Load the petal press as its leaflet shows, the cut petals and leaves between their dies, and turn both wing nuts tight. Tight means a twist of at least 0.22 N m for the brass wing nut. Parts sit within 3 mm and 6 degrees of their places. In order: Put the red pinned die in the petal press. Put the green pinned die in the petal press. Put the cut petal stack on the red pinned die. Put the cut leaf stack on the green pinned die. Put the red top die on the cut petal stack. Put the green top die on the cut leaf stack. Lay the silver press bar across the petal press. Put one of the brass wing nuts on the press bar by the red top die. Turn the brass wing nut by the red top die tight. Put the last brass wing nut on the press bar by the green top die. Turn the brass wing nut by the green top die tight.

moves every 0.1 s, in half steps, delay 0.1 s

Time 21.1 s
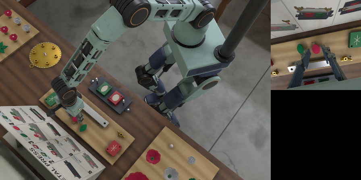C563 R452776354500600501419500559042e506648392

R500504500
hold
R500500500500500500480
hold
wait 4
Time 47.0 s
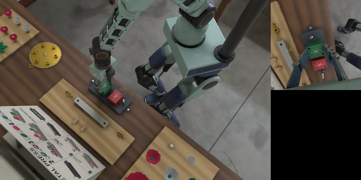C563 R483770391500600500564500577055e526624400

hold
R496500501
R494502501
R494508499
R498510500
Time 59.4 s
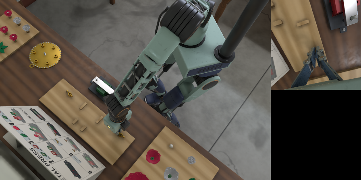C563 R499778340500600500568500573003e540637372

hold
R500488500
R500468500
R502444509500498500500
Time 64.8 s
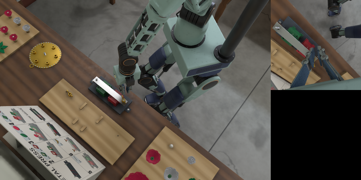C563 R508766383500600500594500535008e544618394

R522502433
R493502433
R489502460
R495500486
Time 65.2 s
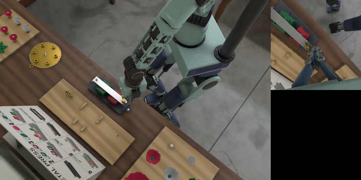C563 R512767369500600500593500536000e550619388

hold
hold
R476500482500498500500
R452498470500496500500
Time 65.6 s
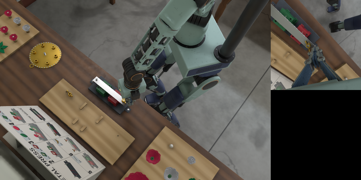C563 R512767369501600500593499536000e550620387

R437502489500496500500
R436502518500496502500
R457502550500496502500
R483500564500496500500
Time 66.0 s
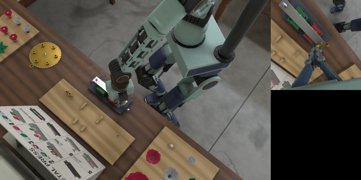C563 R499767368500600500592500539000e544623385

R518500562500496500500
R546502548500496500500
R564502515500496500500
R563502484500496500500
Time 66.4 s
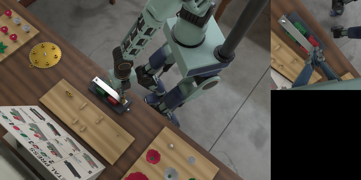C563 R504767380501600500591500541000e542620392

R544502455502494500500
R517500436
R482500436500496498500
R455502448498496500500
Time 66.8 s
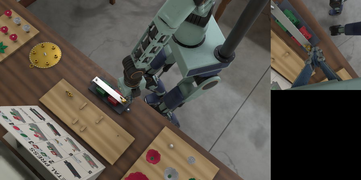C563 R511767370500600501590500544000e548619388

R441500480498496500500
R440498512498496500500
R461498544498496500500
R484500560500496502500
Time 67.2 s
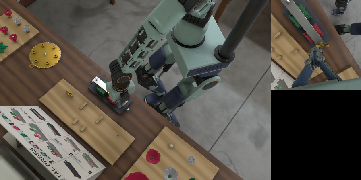C563 R500767368501600500588499547000e543623386

R519502560500496502500
R549502546500496500500
R563502519500494500500
R565500487
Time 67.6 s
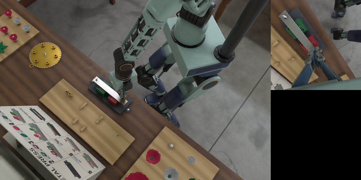C563 R505767379500600500587500549000e542620392

R547500456502496499500
R521500437502496499500
R484500439500496500500
R455500448498496500500
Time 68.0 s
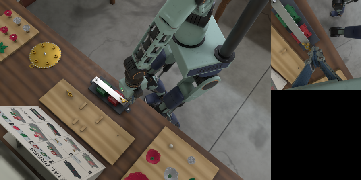C563 R513767369500600501585500552000e549619389

R437500479498496500500
R437502514500496500500
R454502545500496500500
R477502562500496500500
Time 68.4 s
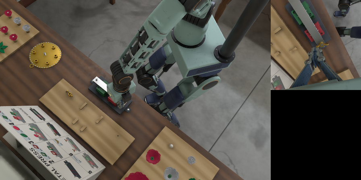C563 R501767367501600501584499555000e543623386

R510502564500496500500
R541502553500494500500
R560500523
R567498487500496500500
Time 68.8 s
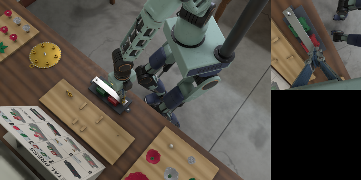C563 R504768379501600500582499558000e540620392

R549500456500496500500
R525502438500496500500
R484500439500496500500
R454502450500494498500
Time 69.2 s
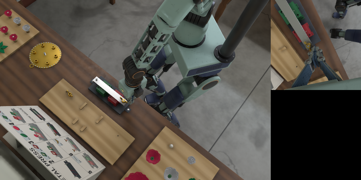C563 R512768369500600500580500560000e547619390

R435502478
R436502511500496500500
R453500542
R476500558498496501500
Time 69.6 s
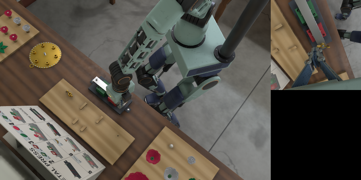C563 R500768367500600501578499563000e542623386

R510500564498494500500
R536502556
R558502526502496500500
R563502492502496500500
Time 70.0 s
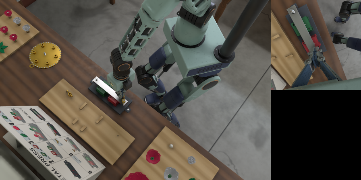C563 R503768379500600500576500565000e539620393

R544502461500496500500
R523502446500496498500
R508500459500496498500
hold
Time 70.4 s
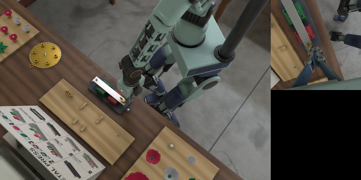C563 R511768372500600501574500567000e545619390

hold
hold
R499500498
R499496498
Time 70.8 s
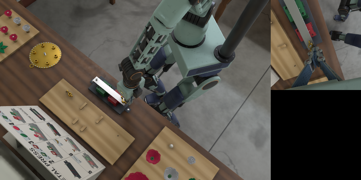C563 R511768371500600500574500568000e545620389

R496478499
R485462501500494500500
R453466507500474500500
R420482510500454500500
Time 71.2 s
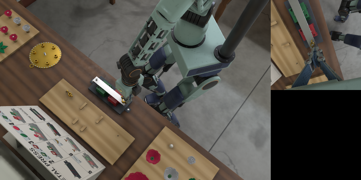C563 R508763371500600500570500571000e547618392

R401494511500444500500
R397496510500442500518
R399500509500442500500
R395502510500440500500
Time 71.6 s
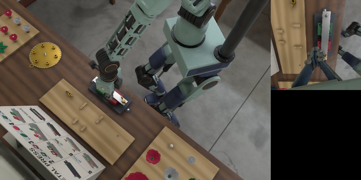C563 R487761373501600500535500594002e536620396

R394504512500442500500
R394506512500442502500
R411526512500446502500
R427546512500450502500
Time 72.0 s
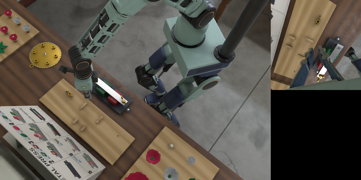C563 R464762376501600501492499600018e521628399

R457554506500462502500
R483546502498476501500
R496526499498488501500
hold
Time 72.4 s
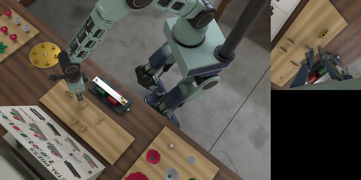C563 R455773377501600500467500594018e510638401

R502500499
hold
R498498500500504500512
R493488504500518500500
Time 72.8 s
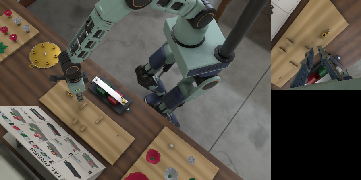C563 R455773377500600500467500594018e509638401

R486482509500534500500
R479486511500552500500
R477494511502566500500
R477500511502572500500
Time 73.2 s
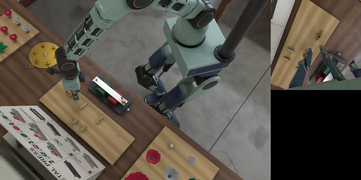C563 R452770379500600500497500600030e510637400

R475500510500574500500
R474502512500574500500
R474506512500572500500
R477512511500562502500
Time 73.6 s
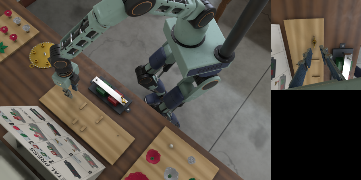C563 R447770381501600500551499586030e510641396

R481518510500546500500
R490512506500524500500
hold
R500500500
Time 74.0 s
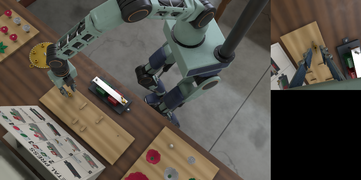C563 R444773383501600500574499568030e508645394

hold
R500502498
R498516500
R498528501
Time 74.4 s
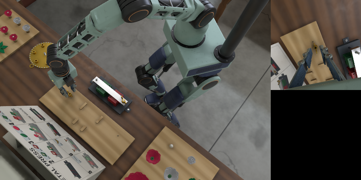C563 R444774383500600500573500568030e508645393

R498530501500502500500
R498522500500502502480
R500512498
hold
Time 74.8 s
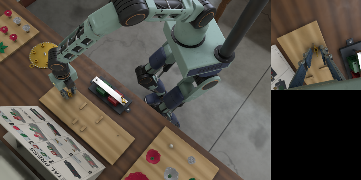C563 R443779383500600500574500567026e506648393

R500500500
hold
hold
R500496500500498500494
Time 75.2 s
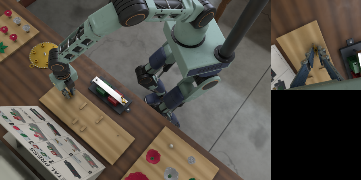C563 R443780383500600500574500567016e506649393

R500478498500496500500
R502458499500488500500
R511438505500468498500
R523430516500450498500
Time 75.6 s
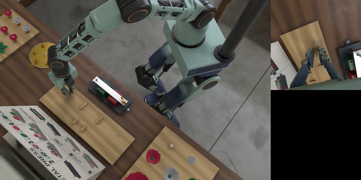C563 R444773383500600500568500573016e507645394

R547440528500442500500
R571456537500438500500
R583476538500436498500
R581494538502438499500
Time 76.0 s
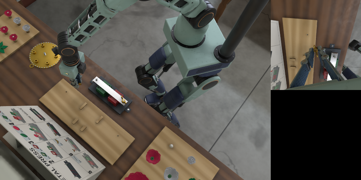C563 R455761389499600500529501596016e516631402

R572504534502446499500
R563506529500454498500
R544510523500470498500
R525514514500486498500
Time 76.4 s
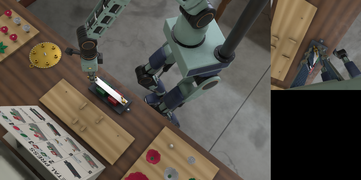C563 R470762396499600500491500600016e522622410

R511510505500496498500
hold
hold
hold
R500500502
